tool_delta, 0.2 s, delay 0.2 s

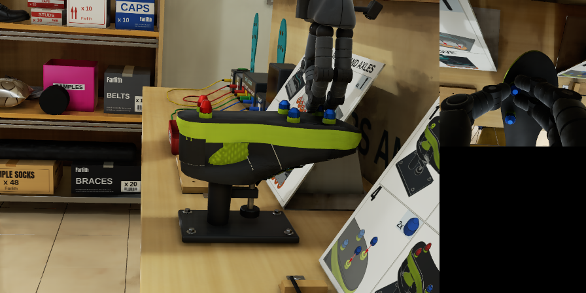R 167 149 887, 0 100 0, 16 0 -99, 4, tips 0 -15 177, 15 12 178, -15 13 178. Base. Camera 359, 2 26 97, 100 -7 0

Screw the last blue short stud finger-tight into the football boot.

R501502500500500592496t500507497i500495499m500496499 B500500500
